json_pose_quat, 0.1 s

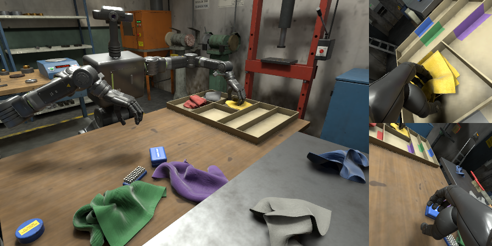R 471 -197 933, 9 10 -99, 64 76 13, 40, tips 15 19 124, 21 74 125, 4 74 125, -13 75 122, -28 77 109. L 506 502 834, 1 1 -100, -99 17 0, 53, tips 15 -16 124, 20 -84 125, 4 -84 124, -13 -77 121, -28 -80 110. Base. Camera 1160 -597 1272, -64 65 -42, 72 70 -2
{"right": {"position": [0.471, -0.197, 0.933], "rotation": [0.025, 0.343, 0.937, 0.062], "gripper": 0.040, "thumb": [0.015, 0.019, 0.124], "index": [0.021, 0.074, 0.125], "middle": [0.004, 0.074, 0.125], "ring": [-0.013, 0.075, 0.122], "little": [-0.028, 0.077, 0.109]}, "left": {"position": [0.506, 0.502, 0.834], "rotation": [0.005, -0.644, 0.765, 0.001], "gripper": 0.053, "thumb": [0.015, -0.016, 0.124], "index": [0.020, -0.084, 0.125], "middle": [0.004, -0.084, 0.124], "ring": [-0.013, -0.077, 0.121], "little": [-0.028, -0.080, 0.110]}, "base": [0.000, 0.000, 0.000]}

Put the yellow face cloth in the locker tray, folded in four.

{"right": {"position": [0.472, -0.197, 0.932], "index": [0.021, 0.073, 0.125], "ring": [-0.013, 0.074, 0.122]}, "left": {"position": [0.506, 0.501, 0.846], "rotation": [0.004, -0.644, 0.765, 0.002], "index": [0.021, -0.083, 0.125], "middle": [0.004, -0.084, 0.125], "ring": [-0.013, -0.078, 0.121]}}
